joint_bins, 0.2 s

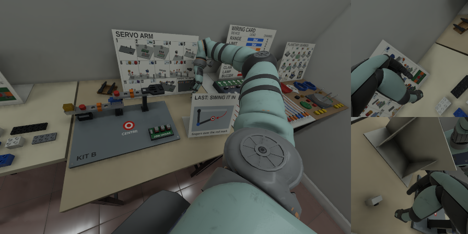R joints 86 90 -92 60 -92 135 -30, 443 -513 884, 13 20 -97, -77 63 3, 24, tips 12 14 105, 13 64 105, 5 36 62. L joints 101 57 -55 69 111 -86 31, 688 190 1056, 3 0 -100, -88 48 -3, 18, tips 13 -18 104, 13 -61 105, 5 -37 62. Torso joints 157. Base. Head -44 41. Camera 179 -59 1262, 37 -52 -77, -67 -72 17

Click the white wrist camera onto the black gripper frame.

104 136 140 125 166 96 169 75 128 128 128 128 128 128 128 128 128 128 128 128 128 128 128 128 56 128 128 128 128 128 128 128 128 128 128 128 128 128 128 128
